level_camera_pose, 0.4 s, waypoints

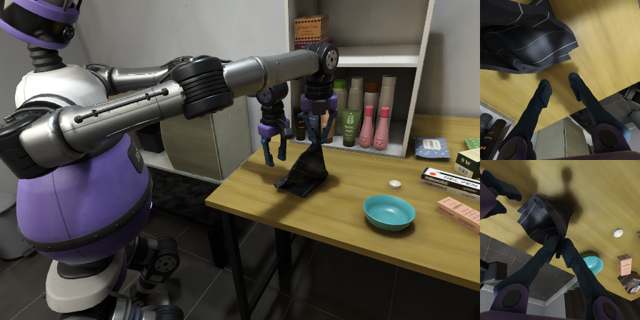R 175 350 703, 2 100 0, 98 -1 -21, 2. L 60 430 760, 0 100 0, -81 0 -58, 32. Camera 510, -6 49 87, 99 12 0
R544587426502600500598499479002 L515608440500600500419500442032

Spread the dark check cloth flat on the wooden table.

R544587425501600500598499479004 L515616439502600498422500438032
